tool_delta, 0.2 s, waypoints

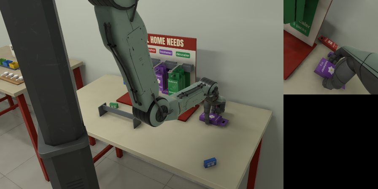R 283 740 1090, -4 100 4, 63 0 78, 68, tips 19 12 149, 31 100 150, 8 99 150, -13 48 79. Base. Camera 1522, -4 47 88, 100 9 0

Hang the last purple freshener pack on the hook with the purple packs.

R500500501500500500499t500500500i500500500m500499500r500500500 B500500500
